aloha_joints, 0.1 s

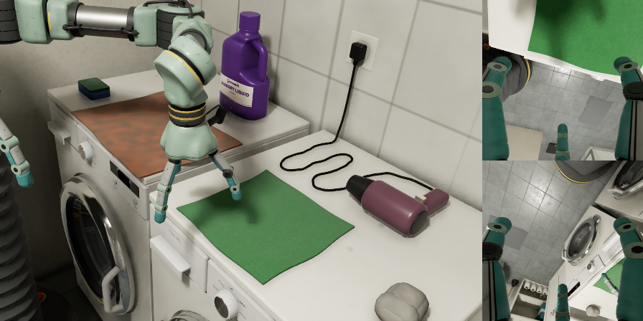R joints 108 5 -87 89 146 -116 33, 450 53 1080, 0 0 -100, 0 100 0, 142, tips 0 -82 147, 71 41 147, -71 41 147. L joints 91 53 -87 91 -133 119 44, 521 363 956, -2 8 -100, 69 72 4, 142, tips 0 82 147, 71 -41 147, -71 -41 147. Torso joints 350. Camera 1086 -34 1437, -64 58 -51, 64 77 7
[1.582, 0.927, -1.519, 1.594, -2.325, 2.083, 0.763, 1.00, 0.000, 0.082, 0.147, 0.071, -0.041, 0.147, -0.071, -0.041, 0.147, 1.884, 0.095, -1.524, 1.549, 2.552, -2.025, 0.577, 1.00, 0.000, -0.082, 0.147, 0.071, 0.041, 0.147, -0.071, 0.041, 0.147, 0.350]

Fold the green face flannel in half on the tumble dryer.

[1.684, 0.825, -1.680, 1.542, -2.349, 2.099, 1.048, 1.00, 0.000, 0.082, 0.147, 0.071, -0.041, 0.147, -0.071, -0.041, 0.147, 1.885, 0.094, -1.525, 1.548, 2.553, -2.023, 0.576, 1.00, 0.000, -0.082, 0.147, 0.071, 0.041, 0.147, -0.071, 0.041, 0.147, 0.350]
